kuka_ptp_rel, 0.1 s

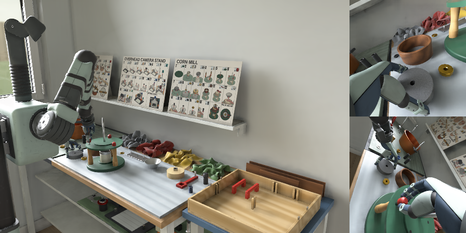R joints 144 -11 47 119 12 10 -14, 379 111 165, 0 0 -100, 64 77 0, 11, tips 12 27 104, 20 50 105, 5 51 105, -8 37 47. L joints 128 100 23 126 21 20 -62, 396 309 30, 9 -44 -89, -98 -21 0, 81, tips 13 11 103, 20 -90 104, 6 -89 105, -8 -34 55. Torso joints 788. Base. Camera -375 -1211 657, 70 66 -25, 68 -73 -1

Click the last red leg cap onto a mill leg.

R: PTP_REL {A1 -0.29, A2 -0.14, A3 -0.17, A4 -0.09, A5 -0.06, A6 0.24, A7 -0.11}
R: GRIP(0.1)
